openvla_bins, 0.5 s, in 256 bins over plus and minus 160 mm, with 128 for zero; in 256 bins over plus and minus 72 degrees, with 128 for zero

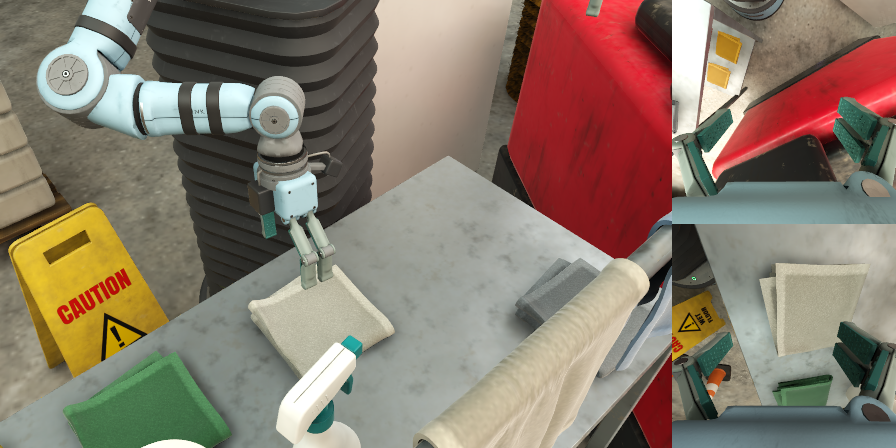R -62 48 847, 3 81 58, 56 47 -68, 120. L 455 -390 1035, 1 71 70, 42 -64 65, 120. Camera 714, -1 -71 -70

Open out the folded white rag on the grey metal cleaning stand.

126 139 135 123 132 126 170 128 128 128 128 128 128 255
